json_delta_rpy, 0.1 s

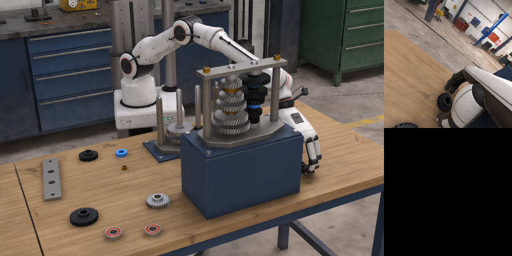R 720 509 825, 0 0 -100, 95 30 0, 72, tips 22 20 177, 33 114 178, 9 114 178, -14 57 94, -30 56 84. Base. Camera 2159 -73 1676, -90 13 -43, 16 99 -2

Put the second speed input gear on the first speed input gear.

{"arm": {"position": {"x": -0.1, "y": 0.3, "z": -1.2}}}
